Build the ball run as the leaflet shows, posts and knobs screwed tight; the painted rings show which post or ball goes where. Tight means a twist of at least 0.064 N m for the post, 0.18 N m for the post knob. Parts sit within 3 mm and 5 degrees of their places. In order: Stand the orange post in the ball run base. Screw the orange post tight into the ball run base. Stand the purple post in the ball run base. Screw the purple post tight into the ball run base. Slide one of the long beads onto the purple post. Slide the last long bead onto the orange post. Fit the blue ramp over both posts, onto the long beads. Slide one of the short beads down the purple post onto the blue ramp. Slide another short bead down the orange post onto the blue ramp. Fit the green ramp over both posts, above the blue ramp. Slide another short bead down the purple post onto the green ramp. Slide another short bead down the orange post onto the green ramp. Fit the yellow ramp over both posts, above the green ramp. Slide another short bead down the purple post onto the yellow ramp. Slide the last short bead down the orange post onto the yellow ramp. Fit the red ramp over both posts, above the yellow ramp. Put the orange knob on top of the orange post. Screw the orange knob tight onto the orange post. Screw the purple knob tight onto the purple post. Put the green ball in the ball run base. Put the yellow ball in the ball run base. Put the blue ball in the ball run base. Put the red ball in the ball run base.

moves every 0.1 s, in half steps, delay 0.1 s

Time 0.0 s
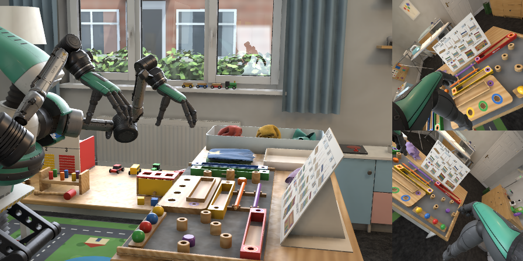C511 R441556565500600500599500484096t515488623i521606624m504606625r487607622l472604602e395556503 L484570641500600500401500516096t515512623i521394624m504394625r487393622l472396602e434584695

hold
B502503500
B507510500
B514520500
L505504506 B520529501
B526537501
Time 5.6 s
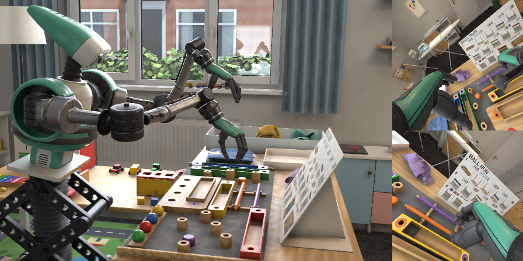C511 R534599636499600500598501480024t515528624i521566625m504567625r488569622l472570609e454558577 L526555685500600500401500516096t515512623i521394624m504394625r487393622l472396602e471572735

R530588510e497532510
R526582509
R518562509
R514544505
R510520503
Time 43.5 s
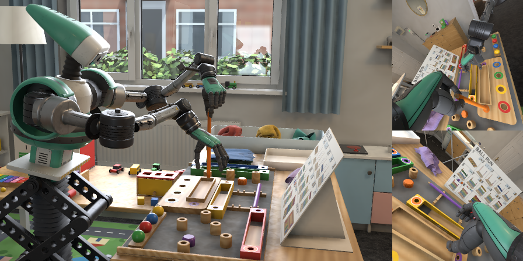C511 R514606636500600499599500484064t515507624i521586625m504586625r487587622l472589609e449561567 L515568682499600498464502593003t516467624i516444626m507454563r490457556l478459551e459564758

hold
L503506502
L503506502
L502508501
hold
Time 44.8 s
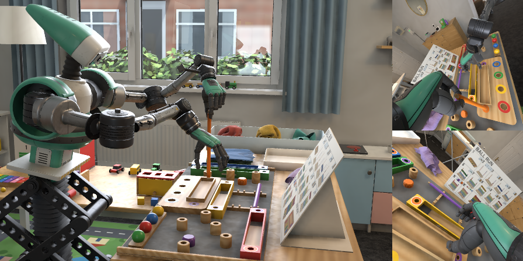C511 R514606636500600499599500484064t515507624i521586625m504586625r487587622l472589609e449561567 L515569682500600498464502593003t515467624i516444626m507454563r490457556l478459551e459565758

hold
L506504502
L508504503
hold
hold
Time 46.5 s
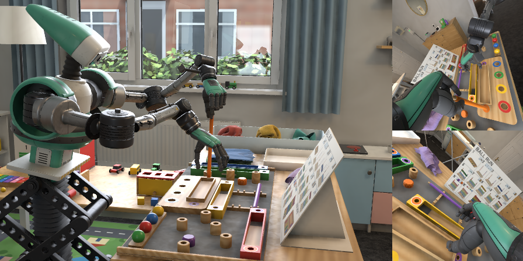C511 R514606636500600499599500484064t515507624i521586625m504586625r487587622l472589609e449561567 L515569682499600498464502593000t516463623i517448625m507455568r490458560l479460555e459565758

hold
Lm500500501
Lt498492498i502508497
Li503508497
Lt498491498l500500501
Li502509497r500500501
Lt499491498i501509497
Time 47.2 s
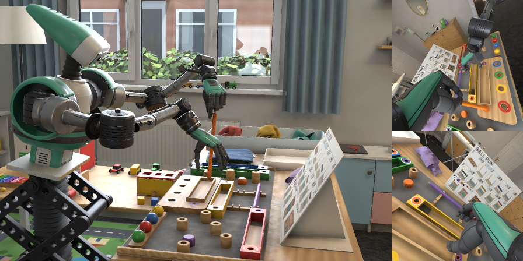C511 R514606636500600499599500484064t515507624i521586625m504586625r487587622l472589609e449561567 L515569682499600498464502593000t513459623i520450624m507455569r490458561l479460556e459565758

Li500509497
Lt494506501i503496501
Lt492510502i505492502
Li505491502
Lt498508501i501493501
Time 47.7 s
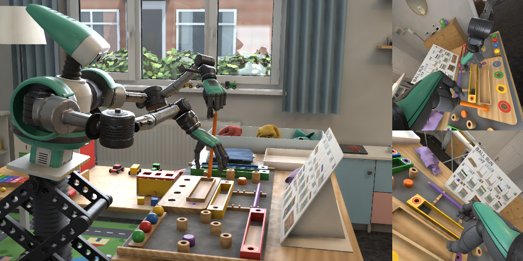C511 R514606636500600499599500484064t515507624i521586625m504586625r487587622l472589609e449561567 L515569682499600498464502593000t505462624i526448625m507455569r490458562l478460556e459565758

Lt505507500i495493500
Lt510507500i490494500
Lt511504500i491496500
Lt507498499i495502499
Lt503491498i499509498
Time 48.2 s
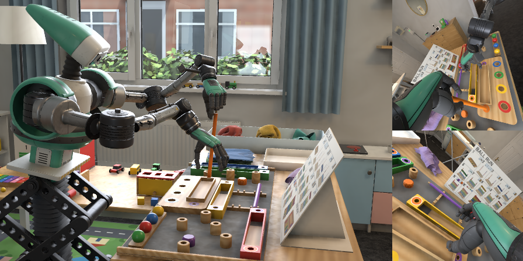C511 R514606636500600499599500484064t515507624i521586625m504586625r487587622l472589609e449561567 L515569682499600498464502593009t513471624i518440626m507455569r490458562l478460556e459565758

Lt502485497i502515497
Lt498487497i502514497
hold
Lt498493498i501508497
Lt499492498i502507497
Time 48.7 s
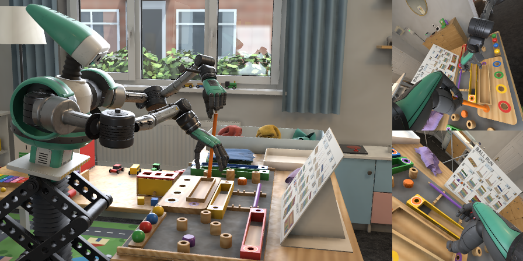C511 R514606636500600499599500484064t515507624i521586625m504586625r487587622l472589609e449561567 L515569682499600498464502593000t514461623i517450624m507455569r490458562l478460556e459565758

hold
Lt499491498i503508497
Lt499491498
Lt499491498i501509497
Lt500491498i500509497
Lt494504501i503497501
Lt492507501i504494501
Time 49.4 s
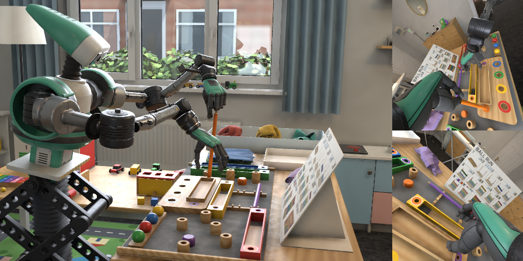C511 R514606636500600499599500484064t515507624i521586625m504586625r487587622l472589609e449561567 L515569682499600498464502593000t511456623i522454624m507455569r490458562l478460556e459565758

Lt492509501i505492502
L504504501t497507500i503494501
Lt503507500i498494500
Lt509507500i492494500
Lt511505500i489495500
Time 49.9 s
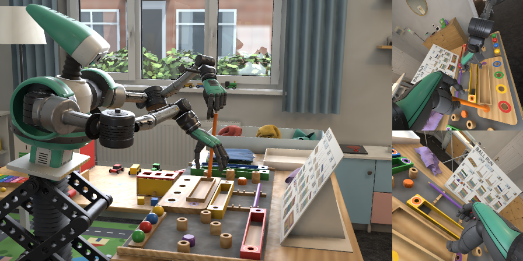C511 R514606636500600499599500484064t515507624i521586625m504586625r487587622l472589609e449561567 L516569682499600498464502593002t504467624i526444626m507455569r490458562l478460556e459565758

Lt508501500i492499500
Lt504494499i497506499
Lt502487497i501513497
Lt501485497i502515496
Lt498490498
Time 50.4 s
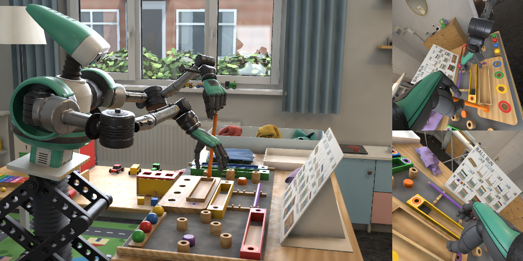C511 R514606636500600499599500484064t515507624i521586625m504586625r487587622l472589609e449561567 L516569682499600498464502593000t516465623i516446625m507455569r490458562l478460556e459565758

Lt498493498
Lt498493498i502508497
Lt498492498
Lt499491498i503508497
hold
Lt499491498i502509497
hold
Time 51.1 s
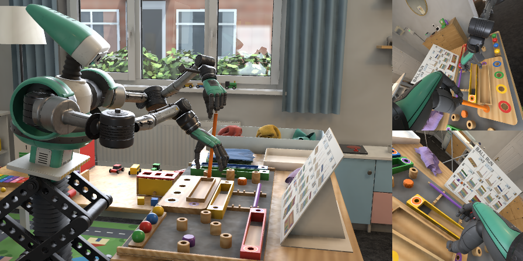C511 R514606636500600499599500484064t515507624i521586625m504586625r487587622l472589609e449561567 L516569682499600498464502593000t514459623i520450625m507455569r490458562l478460556e459565758

Lt500492498i500509496
Lt493506501i503495501
Lt491509502i505492502
L502504501t493510501i505491502
Lt499508500i500493501
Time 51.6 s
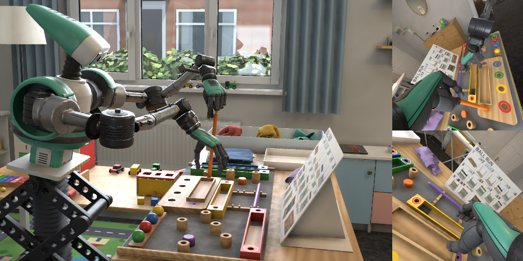C511 R514606636500600499599500484064t515507624i521586625m504586625r487587622l472589609e449561567 L516569682499600498464502593000t506460624i525449625m507455569r490458562l478460556e459565758

L503504502t507507500i494493500
Lt511506500i490494500
Lt510503500i491498500
Lt506497499i495504499
Lt503490498i500511498
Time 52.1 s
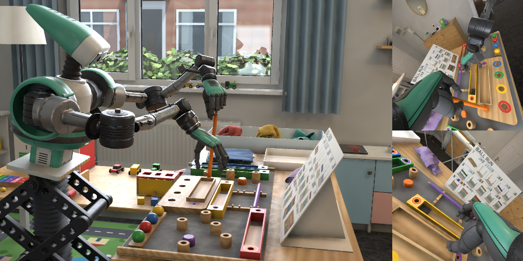C511 R514606636500600499599500484064t515507624i521586625m504586625r487587622l472589609e449561567 L516569682499600498464502593008t513470624i517439625m507455569r490458562l478460556e459565758

Lt502485497i502515497
Lt498488497i502512496
Li501508497
Lt498493498i502507497
Lt498492498
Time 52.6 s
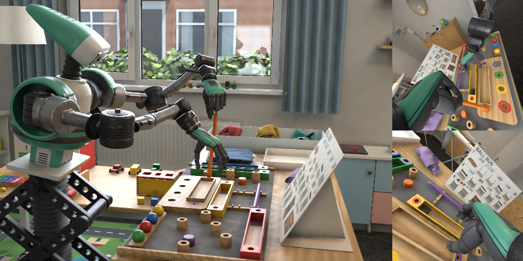C511 R514606636500600499599500484064t515507624i521586625m504586625r487587622l472589609e449561567 L516569682499600498464502593000t514461623i517450624m507455569r490458562l478460556e459565758

Li503508497
Lt499491498
Lt499491498
Li500509497
hold
Lt494505501i503497501
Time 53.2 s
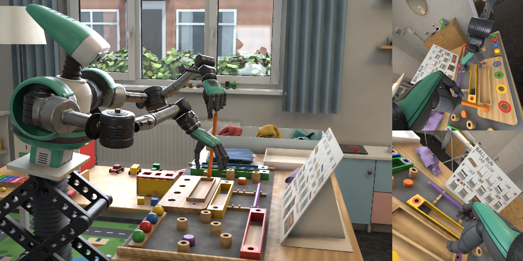C511 R514606636500600499599500484064t515507624i521586625m504586625r487587622l472589609e449561567 L516569682499600498464502593000t511457623i522452624m507455569r490458562l478460556e459565758

Lt492507502i505494502
Lt492508502i506493502
L503504502t497507501i502494501
Lt504507500i496493500
Lt510507500i491493500
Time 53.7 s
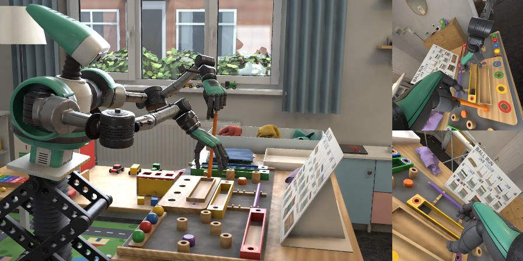C511 R514606636500600499599500484064t515507624i521586625m504586625r487587622l472589609e449561567 L516569682499600498464502593000t503465625i527446626m507455569r490458562l478460556e459565758

Lt511505500i490495500
Lt508500499i494501499
Lt504492498i498508498
Lt502486497i501514497
Lt501485497i502514497
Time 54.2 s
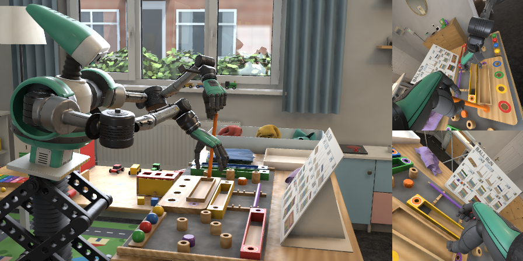C511 R514606636500600499599500484064t515507624i521586625m504586625r487587622l472589609e449561567 L516569682499600498464502593005t516469624i516443625m507455569r490458562l478460556e459565758

Lt498491497i502510497
Lt497493498
Lt498493498
Lt498492498i502508497
Lt498491498
Lt498491498i502508497
Lt499491498
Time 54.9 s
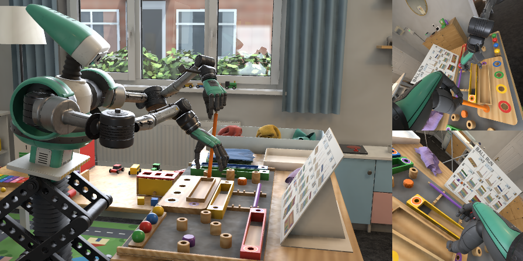C511 R514606636500600499599500484064t515507624i521586625m504586625r487587622l472589609e449561567 L516569682499600498464502593000t513460623i519450624m507455569r490458562l478460556e459565758

Lt500491498i501509497
hold
Lt493506501i505496501
Lt491509501i506492501
L502504501t493510501i504491502
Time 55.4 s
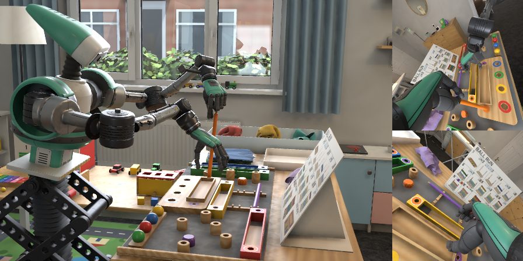C511 R514606636500600499599500484064t515507624i521586625m504586625r487587622l472589609e449561567 L516569682499600498464502593000t508458623i524452624m507455569r490458562l478460556e459565758

Lt500508500i499492501
Lt508507500i493493500
Lt511506500i489495500
Lt510502500i492498500
Lt505496499i496505499
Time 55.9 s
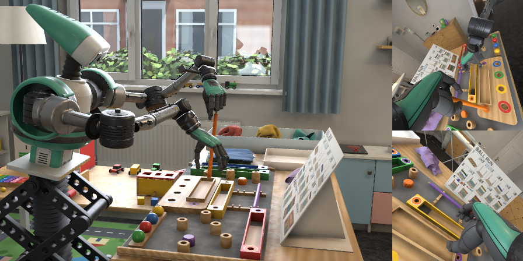C511 R514606636500600499599500484064t515507624i521586625m504586625r487587622l472589609e449561567 L516570682499600498464502593008t513471624i518439626m507455569r490458562l478460556e459565758

Lt503488498i501512498
Lt501485497i502515497
Lt498489497i502512496
Lt497493498
hold
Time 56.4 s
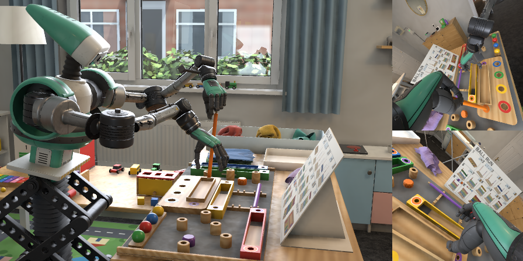C511 R514606636500600499599500484064t515507624i521586625m504586625r487587622l472589609e449561567 L516570682499600498464502593000t515461623i517450624m507455569r490458562l478460556e459565758

Lt498492498i502508497
hold
L503504502t499491498i503508497
Li502509497
hold
Lt500492498i500510496
Lt493505501i504497501
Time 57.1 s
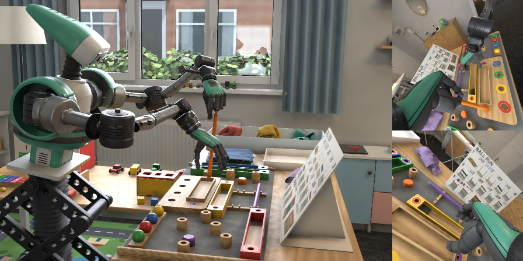C511 R514606636500600499599500484064t515507624i521586625m504586625r487587622l472589609e449561567 L516570682499600498464502593000t513458623i521451624m507455569r490458562l478460556e459565758

Lt491507501i506494501
Lt492508501i505492502
Lt498507501i501493501
Lt505507500i494493500
Lt510507500i490494500
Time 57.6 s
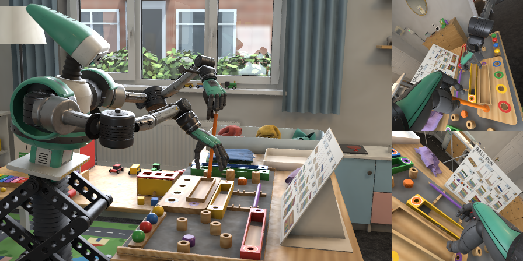C511 R514606636500600499599500484064t515507624i521586625m504586625r487587622l472589609e449561567 L516570682499600498464502593001t504466624i527444626m507455569r490458562l478460556e459565758

Lt511505500i490496500
Lt507499500i495502500
Lt503491498i499509498
Lt502485497i502515497
Lt498486497i502514496
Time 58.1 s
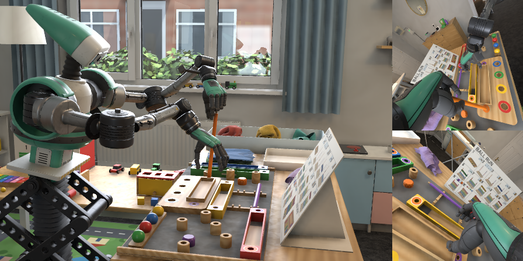C511 R514606636500600499599500484064t515507624i521586625m504586625r487587622l472589609e449561567 L516570682499600498464502593000t516466623i517446625m507455569r490458562l478460556e459565758

hold
hold
Lt499493498i502508497
Lt499492498
Lt499491498i503508497
Li502509497
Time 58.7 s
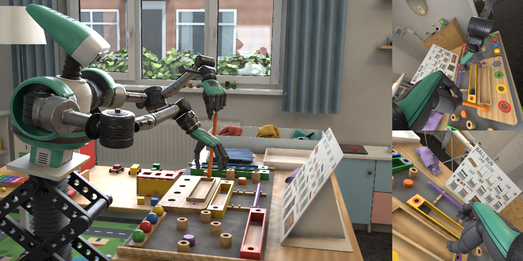C511 R514606636500600499599500484064t515507624i521586625m504586625r487587622l472589609e449561567 L516570682499600498464502593000t514460623i519450624m507455569r490458562l478460556e459565758

Lt498491498
Li499509497
Lt494504501i503497501
Lt493507501i505494501
Lt492508501i506493501
